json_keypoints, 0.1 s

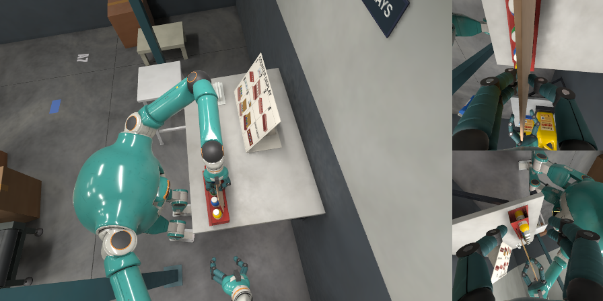R 438 -283 992, -38 58 -72, -92 -17 34, 67, tips 0 -43 145, 12 41 147, -12 41 147. L 410 -21 1042, -2 -23 -97, 99 15 -6, 0, tips 0 7 144, 12 -7 145, -12 -7 146. Base. Camera 516 -282 1928, -8 43 -90, 100 1 -8
{"right": {"points": [483.3, -353.2, 1078.7, 478.5, -275.9, 977.1, 398.0, -291.0, 1006.9], "thumb": [0.0, -42.9, 145.4], "index": [11.5, 41.3, 146.8], "middle": [-11.5, 41.3, 146.7]}, "left": {"points": [412.7, 6.7, 1158.7, 420.3, -19.5, 1041.4, 400.6, -22.6, 1042.5], "thumb": [0.0, 6.8, 143.9], "index": [11.5, -6.9, 145.3], "middle": [-11.5, -6.7, 145.7]}, "base": [0.0, 0.0, 0.000]}

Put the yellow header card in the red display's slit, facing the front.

{"right": {"points": [483.4, -353.2, 1078.7, 478.9, -275.9, 977.0, 397.7, -291.1, 1007.0], "thumb": [0.0, -43.7, 145.2], "index": [11.5, 41.5, 146.8], "middle": [-11.5, 41.4, 146.7]}, "left": {"points": [413.1, 5.4, 1157.9, 420.7, -20.3, 1040.5, 401.0, -23.3, 1041.5], "thumb": [0.0, -18.3, 127.9], "index": [11.5, 16.0, 132.4], "middle": [-11.5, 15.7, 133.4]}}
